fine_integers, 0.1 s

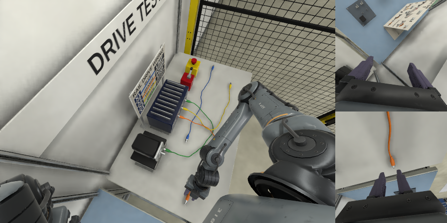R 93 -86 86, -9 41 -91, -98 -22 0, 32. L 309 217 476, -10 46 -88, 53 77 34, 94. Base. Head -46 63. Camera 204 -45 877, 32 -32 -89, -72 -70 0
9283,-8630,8634,-22042,17675,4848,3176,30948,21683,47644,-7628,-27478,-6261,9400,0,0,0,-7989,10995

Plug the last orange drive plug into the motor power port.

8464,-8330,8535,-22554,17135,4963,3176,30941,21626,47640,-7633,-27482,-6241,9400,-7,3,-2,-7974,10999
